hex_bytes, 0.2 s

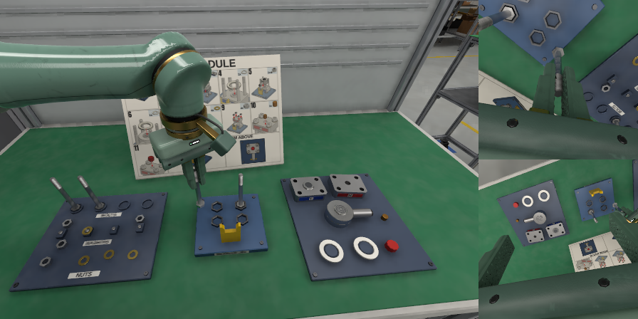R 110 -13 150, 0 100 0, -100 0 0, 110. L -84 316 294, 0 100 0, -82 0 -58, 9. Base. Camera 439, 0 67 75, 100 0 0

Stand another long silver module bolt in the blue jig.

80080080080080080000093D6A57FA800800800FFF800800800
